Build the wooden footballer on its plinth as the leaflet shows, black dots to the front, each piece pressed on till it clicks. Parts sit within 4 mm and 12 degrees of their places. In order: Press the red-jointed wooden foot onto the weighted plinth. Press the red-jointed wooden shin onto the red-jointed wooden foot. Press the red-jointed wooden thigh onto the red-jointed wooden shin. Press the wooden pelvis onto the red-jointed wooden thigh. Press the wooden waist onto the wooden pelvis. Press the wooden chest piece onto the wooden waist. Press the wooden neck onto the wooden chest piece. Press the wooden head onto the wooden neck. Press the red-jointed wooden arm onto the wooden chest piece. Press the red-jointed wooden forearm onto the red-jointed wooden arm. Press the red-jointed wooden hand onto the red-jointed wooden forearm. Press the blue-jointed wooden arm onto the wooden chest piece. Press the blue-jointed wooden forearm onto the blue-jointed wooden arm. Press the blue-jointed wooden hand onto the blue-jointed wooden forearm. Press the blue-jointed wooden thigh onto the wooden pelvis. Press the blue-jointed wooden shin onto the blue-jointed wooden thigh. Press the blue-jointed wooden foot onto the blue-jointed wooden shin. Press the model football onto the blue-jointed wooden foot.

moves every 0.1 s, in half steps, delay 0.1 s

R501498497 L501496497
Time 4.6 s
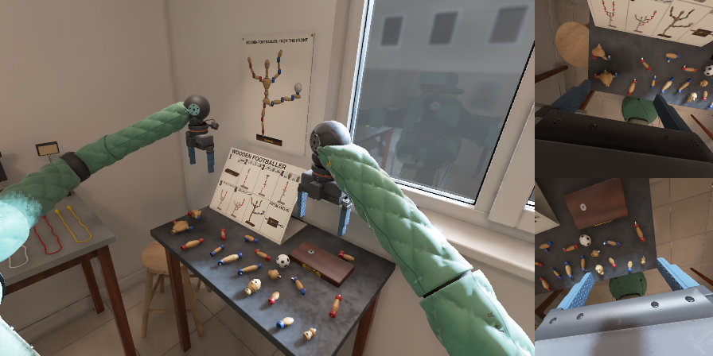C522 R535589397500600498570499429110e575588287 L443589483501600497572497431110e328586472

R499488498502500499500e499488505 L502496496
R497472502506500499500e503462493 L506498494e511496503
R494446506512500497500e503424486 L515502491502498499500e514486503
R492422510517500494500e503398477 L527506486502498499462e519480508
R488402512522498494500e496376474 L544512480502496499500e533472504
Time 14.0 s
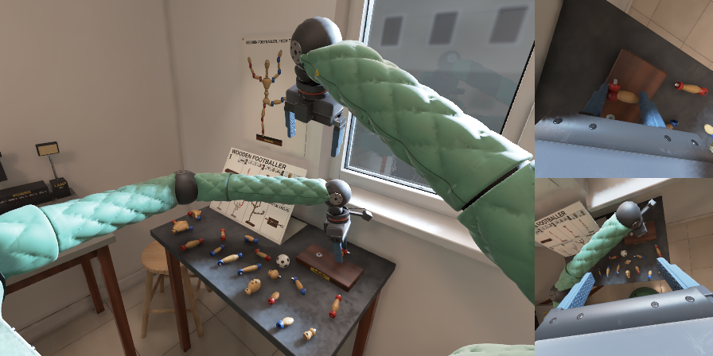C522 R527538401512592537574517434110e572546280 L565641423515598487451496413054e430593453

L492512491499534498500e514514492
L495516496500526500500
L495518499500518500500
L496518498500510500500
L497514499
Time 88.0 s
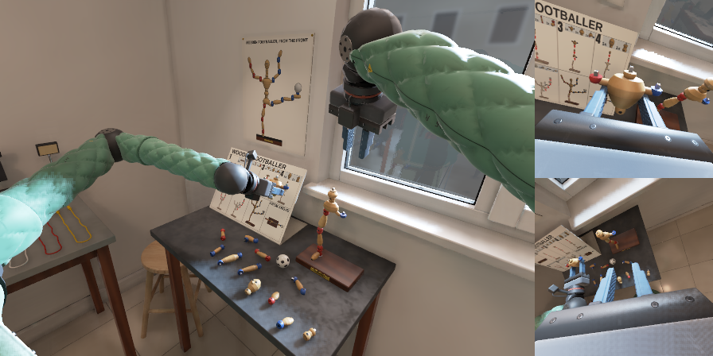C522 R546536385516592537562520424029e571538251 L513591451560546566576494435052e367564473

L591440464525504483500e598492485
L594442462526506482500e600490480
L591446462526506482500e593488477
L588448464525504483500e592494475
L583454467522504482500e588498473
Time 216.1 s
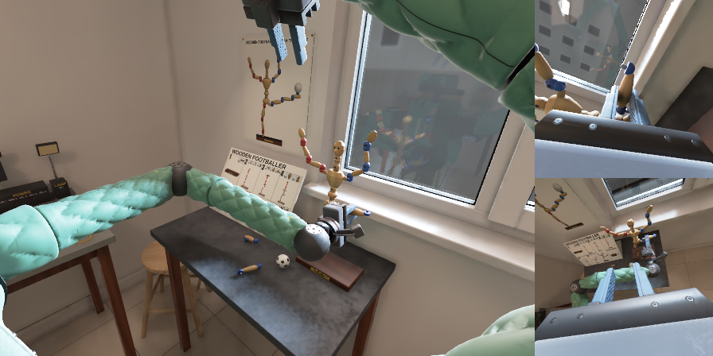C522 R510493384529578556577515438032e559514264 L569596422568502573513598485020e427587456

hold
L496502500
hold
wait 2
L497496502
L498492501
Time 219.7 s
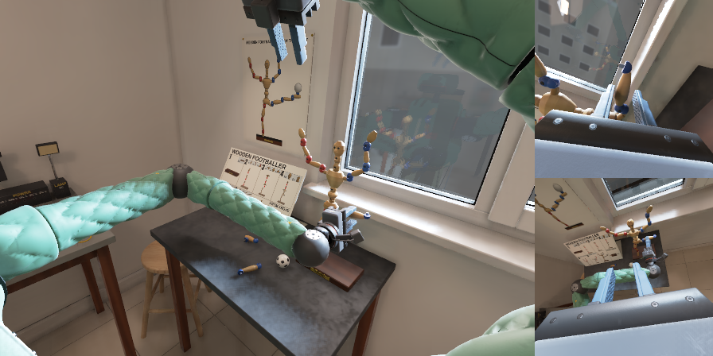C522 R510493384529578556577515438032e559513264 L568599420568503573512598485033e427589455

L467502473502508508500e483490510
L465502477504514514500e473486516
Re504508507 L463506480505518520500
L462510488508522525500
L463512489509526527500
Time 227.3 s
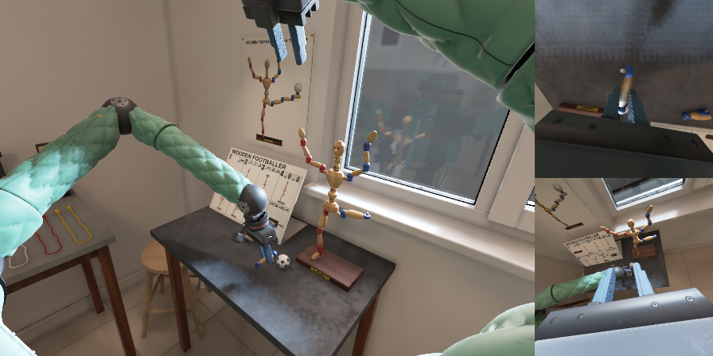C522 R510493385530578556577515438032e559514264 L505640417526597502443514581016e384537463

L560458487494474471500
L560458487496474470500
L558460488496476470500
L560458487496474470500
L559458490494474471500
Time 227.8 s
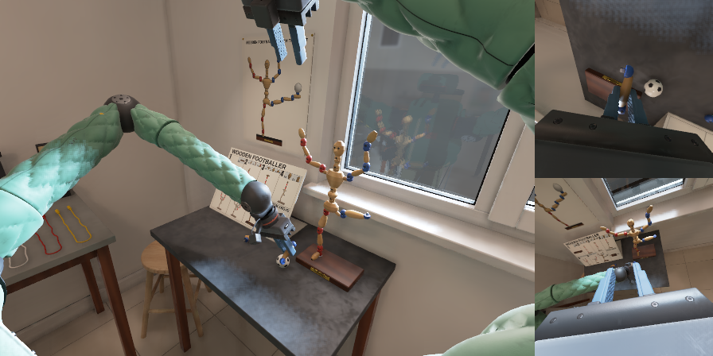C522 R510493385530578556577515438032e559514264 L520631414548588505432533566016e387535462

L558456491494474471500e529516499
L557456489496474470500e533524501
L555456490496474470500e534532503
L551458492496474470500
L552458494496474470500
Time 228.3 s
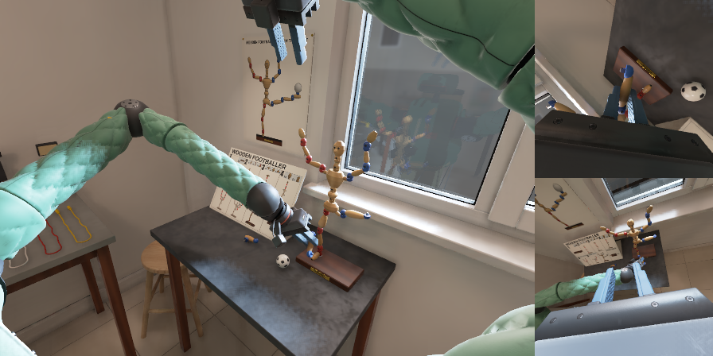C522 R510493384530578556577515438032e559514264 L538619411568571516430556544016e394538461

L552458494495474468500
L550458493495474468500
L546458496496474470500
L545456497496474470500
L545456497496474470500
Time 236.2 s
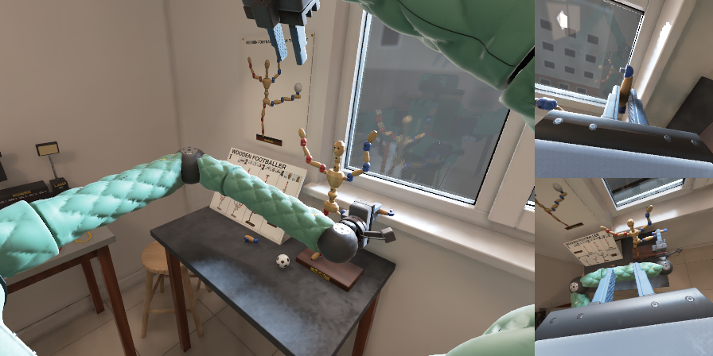C522 R510493384529578556577515438032e558513264 L581589412568503573503600493016e440571446

hold
hold
hold
L499500494500498500500
L498502489503498501500
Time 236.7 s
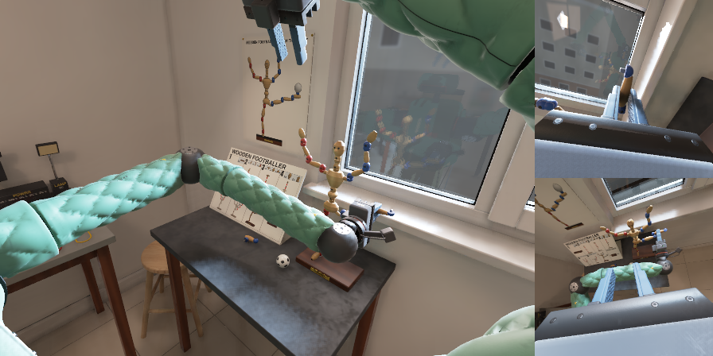C522 R510493384529578556577515438032e558513264 L581589412568503573503600493016e440571446

L498502492
hold
L498500501
L498504501
L497504499
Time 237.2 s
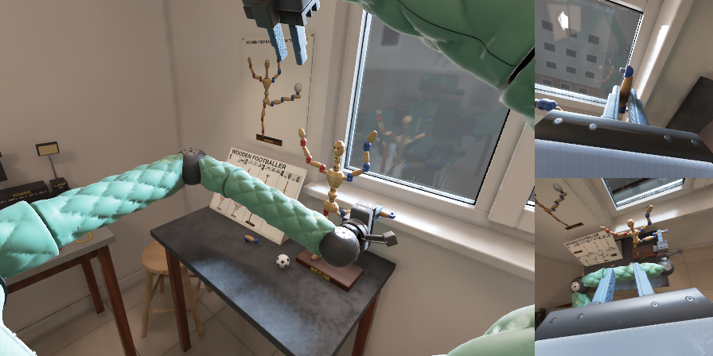C522 R510493384529578556577515438032e558513264 L582590411568502574503600495016e441571445

L497504499
hold
hold
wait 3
L494492501497500499500e502502499
L494486501e498498501
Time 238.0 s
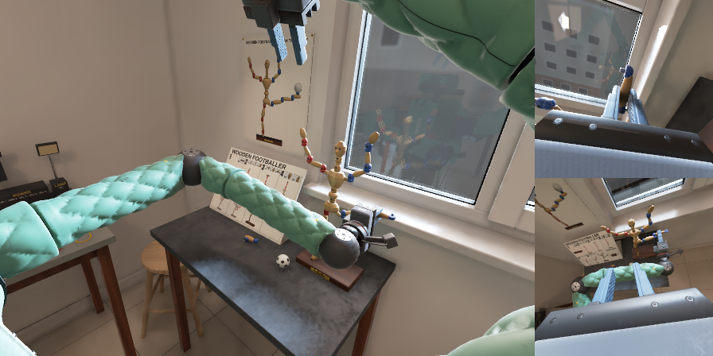C522 R510493384529578556577515438032e558513264 L582591411568502573503600495016e441572445

L494486501
hold
hold
hold
hold
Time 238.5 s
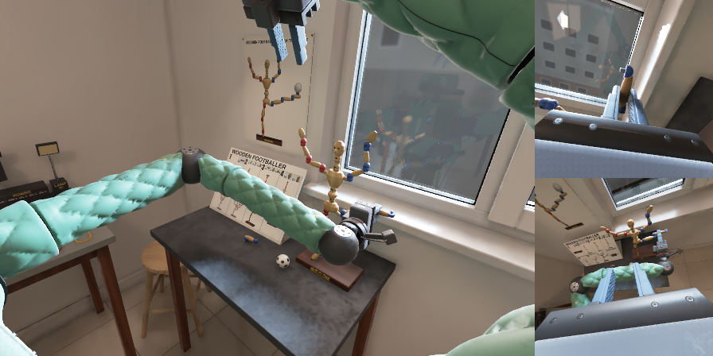C522 R510493384529578556577515438032e558513264 L581590411568503573503600494016e441570445

L500496500
L501496502502502499500
L500498500
L498502501
L497502499
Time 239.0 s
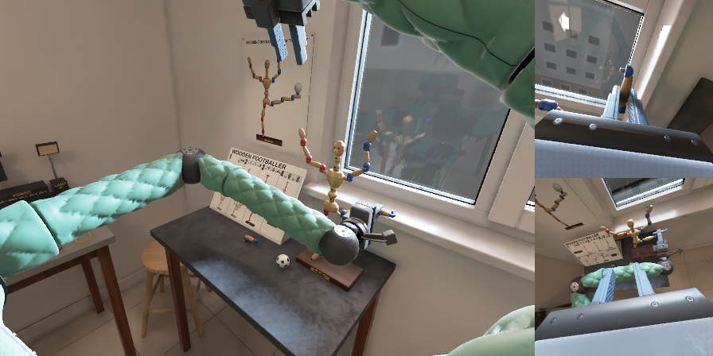C522 R510493384529578556577515438032e558513264 L582590411569502573503600495016e441571445

L497502499
L497502499
L497502499
hold
hold
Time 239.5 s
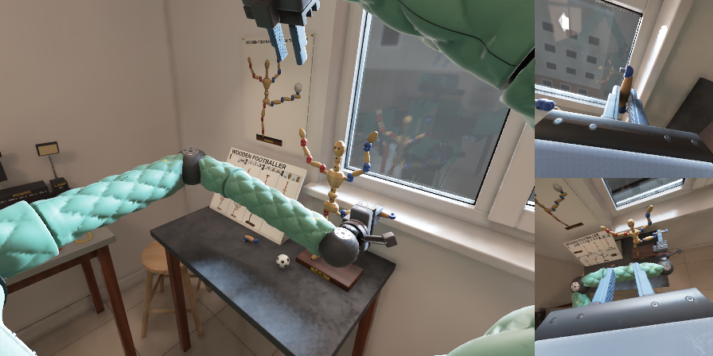C522 R510493384529578556577515438032e558513264 L582591411569502573503600495016e441571445

L497500502
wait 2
L497490502499498498500
L498482504
L498484504
hold
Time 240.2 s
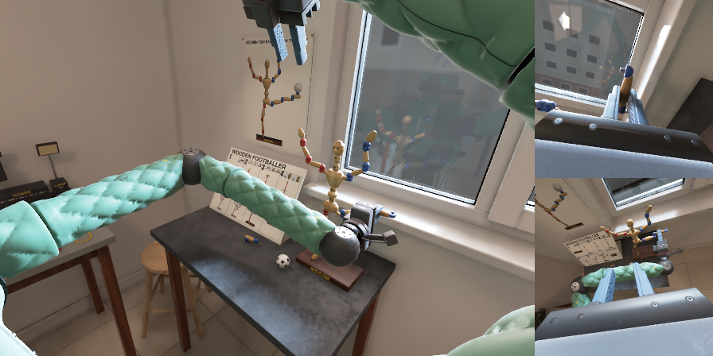C522 R510493385529578556577515438032e558513264 L582590411568502573504600494016e441571445

hold
hold
hold
L495500491503500505500
L493502485503500510500
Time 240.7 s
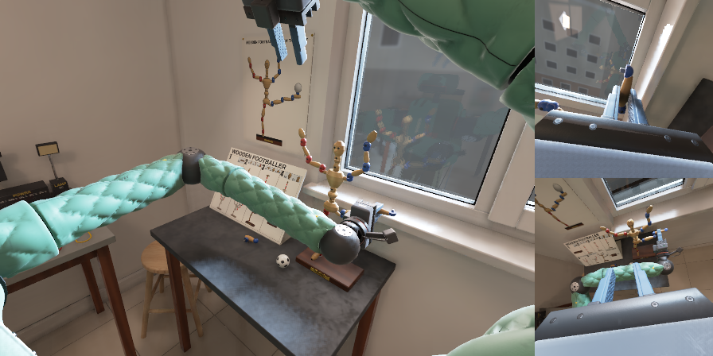C522 R510493384529578556577515438032e558513264 L582589412568502573503600495016e441571445

L495500487
L497496495501500502500
hold
hold
hold
L500498507496500498500e503504498
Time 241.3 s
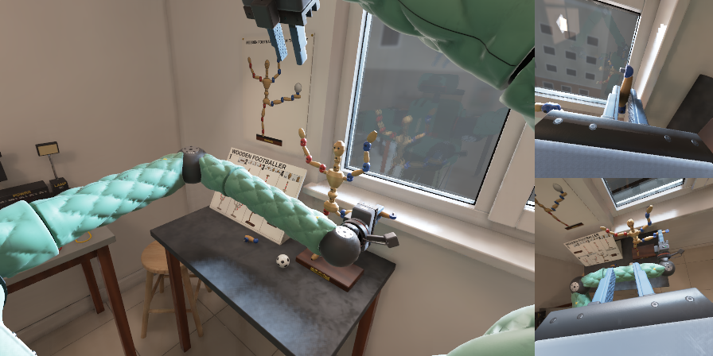C522 R510493384529578556577515438032e558513264 L582590410568503573499600496016e442570444

L504500514493500497500e502508499
L502498511495500499500e499516503
Le501516502
hold
hold
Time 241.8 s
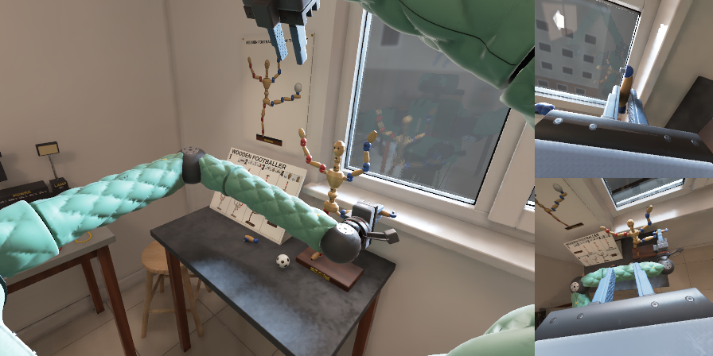C522 R510493384529578556577515438032e558513264 L583590412568505573500600493016e441570445

hold
L494494494504500502500
L491494489508500502500
L492494491
hold
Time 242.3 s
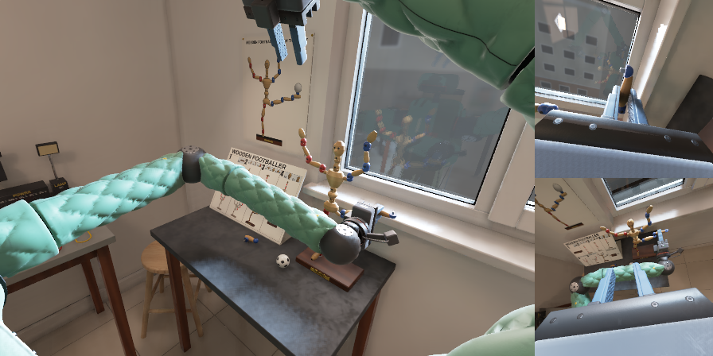C522 R510493384529578556577515438032e559513264 L582590410568504573499600496016e441569445

hold
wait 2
L498498497
L498502497
L499504498
L497502499
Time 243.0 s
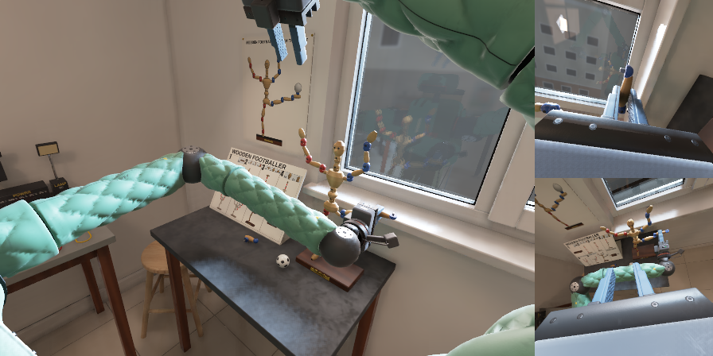C522 R510493384529578556577515438032e559513264 L582590410568503573499600496016e442570444

L497502499
L497504499
hold
hold
hold
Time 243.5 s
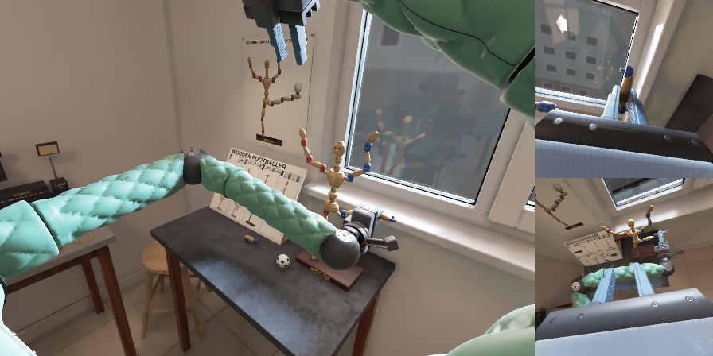C522 R510493384529578556577515438032e559513264 L582592410568503573499600497016e442571444

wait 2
L497502499
L497506499
L497506499
L497504499
L497506499
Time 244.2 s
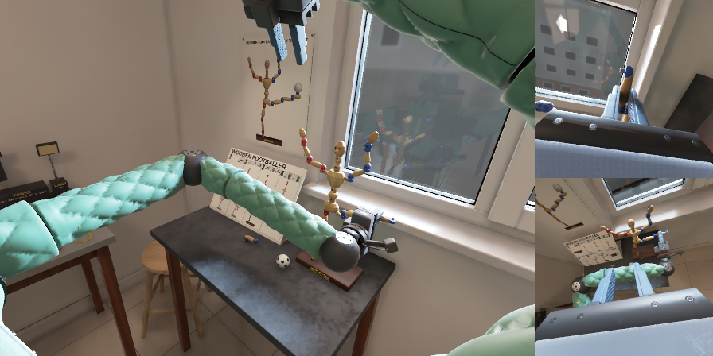C522 R510493384529578556577515438032e559513264 L582593409568503573499600497016e442571444

L500504500
hold
hold
L496502500
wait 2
L497500502
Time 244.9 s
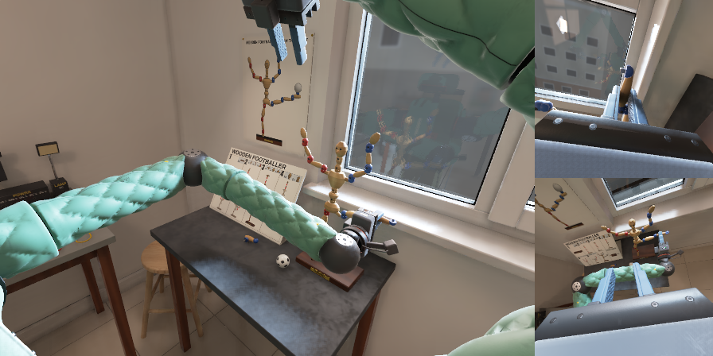C522 R510493384529578556577515438032e559513264 L582594409568503573499600497016e442572444

L497498502
L497496502497500499514e502504499
L497496502498500501513e502502499
Le503506498
hold
L496494498
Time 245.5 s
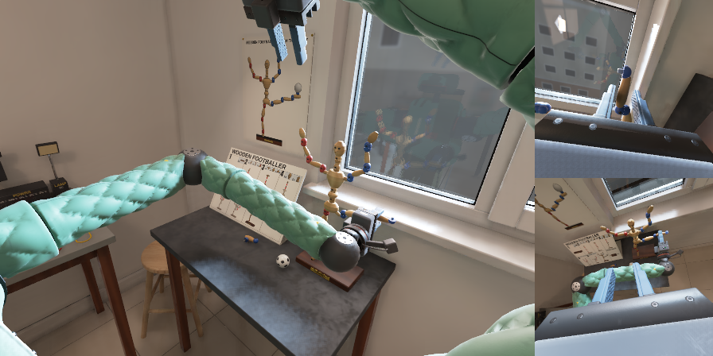C522 R510493385529578556577515438032e559513264 L582594410568504573498600497029e442571444

L492494495
L490496492
L482496485
L474498480500502500500
L464502482501504506500e486498511
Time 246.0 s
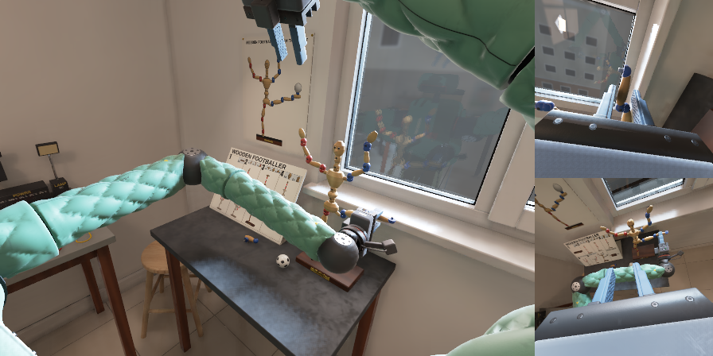C522 R510493384529578556577515438032e558513264 L580593408568504573498600496029e442571444

L455508487501508513540e474490518
L451516499501514521540
L449524512500518528540
L445528526502520531540
L445532533503520533523e426478540
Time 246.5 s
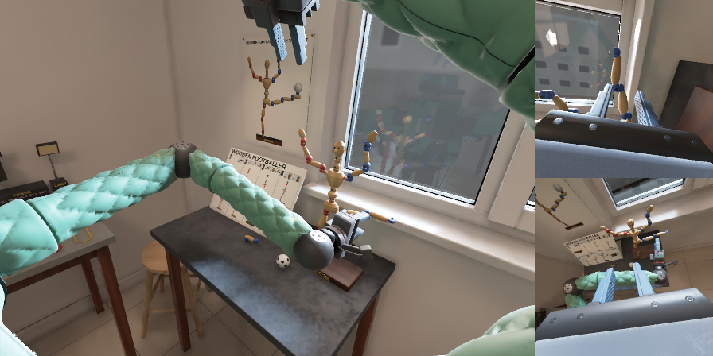C522 R510493384529578556577515438032e558513264 L569598406574513566483599499052e432567451

L445530533502520534500
L444528531502522534500
L447528532501522532500
L444530536501520532500e428472524
L443528537501520532500
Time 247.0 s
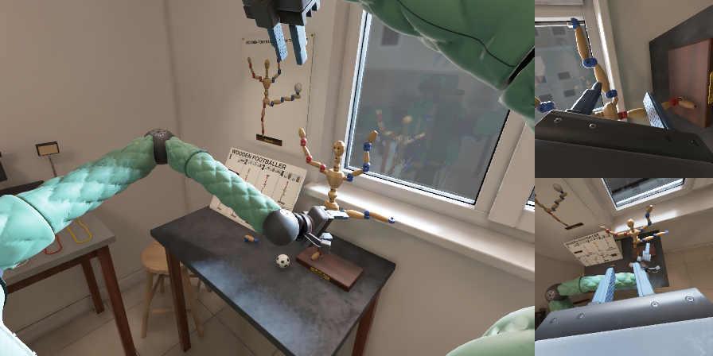C522 R510493384529578556577515438032e559514264 L554607415578535552454589508075e410560462

L441532538502522534500
L440532536502522534500
L440528536502520534500
L438530537502520534500e442460504
L435532539502520534500
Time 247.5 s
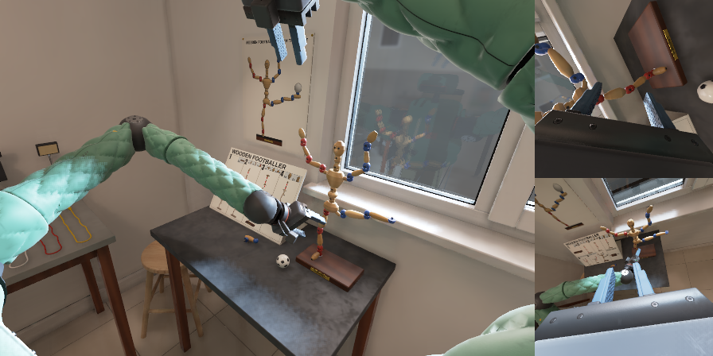C522 R510493385530578556577515438032e559514264 L540616424573556539434573520075e391550466

L433530540502520534500
L433530540502520534500
L431530541502520534500
L431532541500522535500
L431530544502522534500e468482498
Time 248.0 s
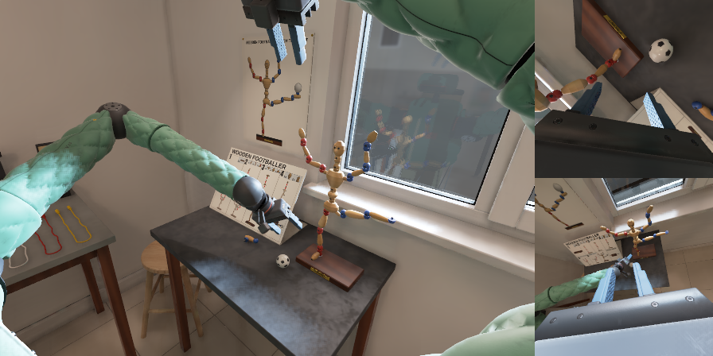C522 R510493385530578556577515438032e559514264 L522625435559575528420549535075e376541466

L430528542502520534500e473486498
L430526542502520534500e477496500
L431528544502520534500e483506503
L434526542502520531500e484518508
L435526539502520531500e481542516
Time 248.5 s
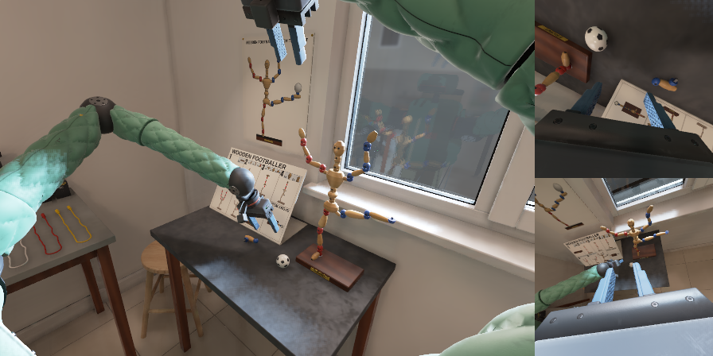C522 R510493385530578556577515438032e559514264 L501634449535592519418520554075e365537466

L444524536503518528500e492540514
L455524529503514524500
L468524521501510518500
L480520514500506512500
L491514508501504509500
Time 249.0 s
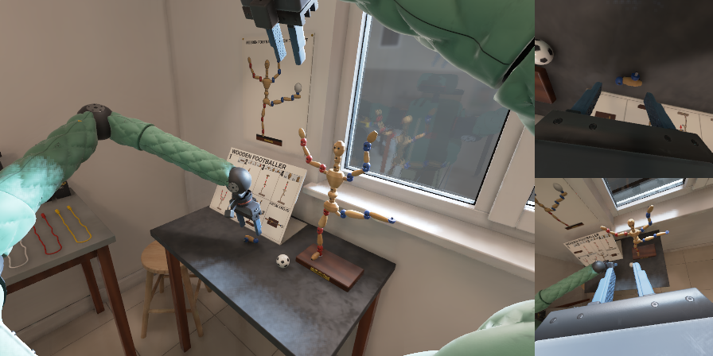C522 R510493385530578555577515438032e559514264 L487641459516597517425500566075e361544468

L497506502
L499502498
hold
hold
hold
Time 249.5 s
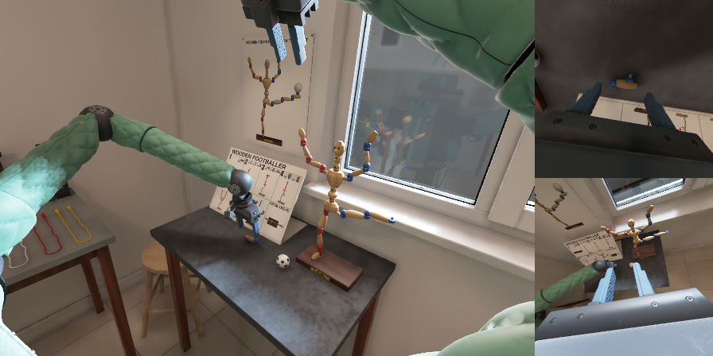C522 R510493385530578556577515438032e559514264 L485644461512598517426497568075e362544469

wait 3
L501496497
hold
hold
L501498497
hold
L501500497
L502512499
L503526501500498500500
L504538502e528520504
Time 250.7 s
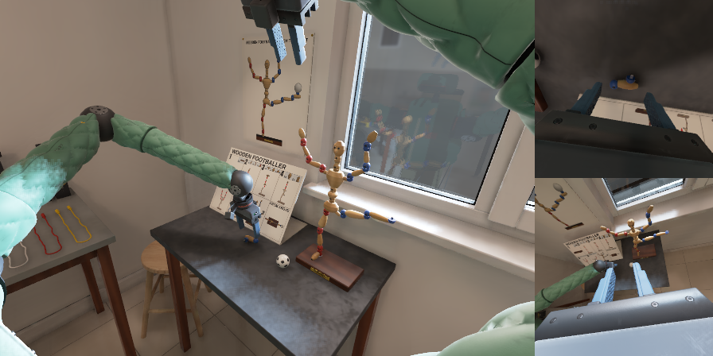C522 R510493385530578556577515438032e559514264 L486645460512598517426497568075e363545469

L505542504498498501500
L502534503
L501520502e512534509
L502504499e509526507
hold
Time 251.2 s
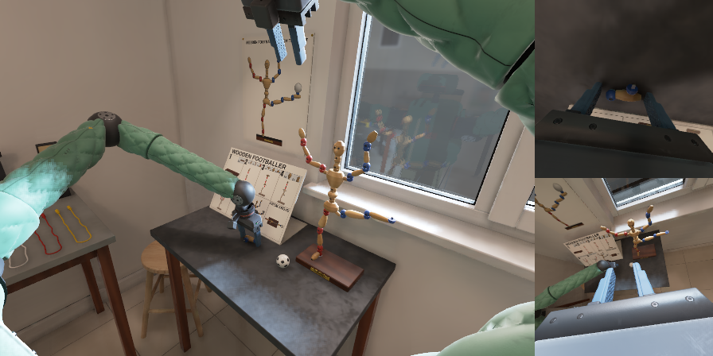C522 R510493385530578555577515438032e559514264 L487655461511598516425497567075e366550470

hold
L499496498500500500460
L499498498500500500460
L499498498500500500460
L499498498500500500490
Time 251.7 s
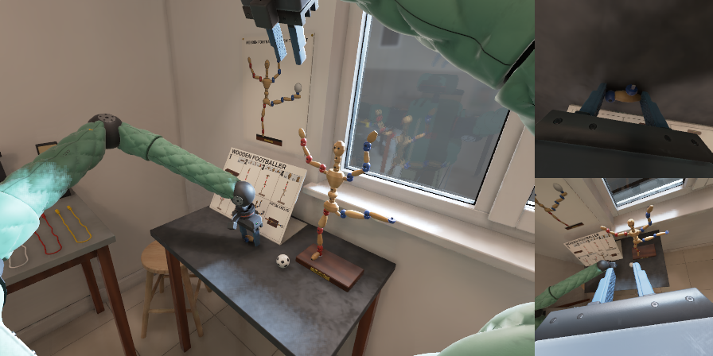C522 R510493385530578556577515438032e559514264 L487655461512598516425498567059e366551470

L499496498500500500490
L499496498500500500490
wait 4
L499492498
L499484498
L501472497499498498500
L503464493498494497500
L511456487494488494500
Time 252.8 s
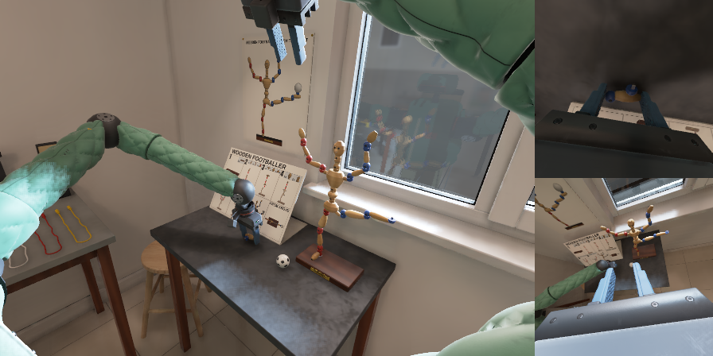C522 R510493385530578556577515438032e559514264 L487652462512598516425498566059e364551470

L519450481489484490500
L527446475485478483500e502496499
L532448467483474483500
L536452462481474481500
L541456459481472481500
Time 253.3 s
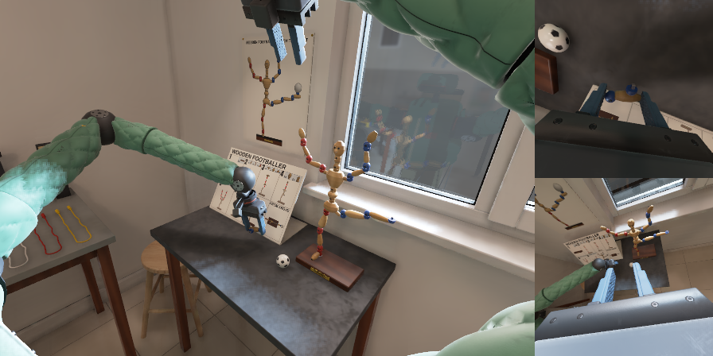C522 R510493385530578556577515438032e559514264 L493640456520598508415513551059e362548470

L544454457480472479500e514504501
L546454456480472479500e518498499
L547456458481472481500
L547456458481472481500
L549458457481472481500
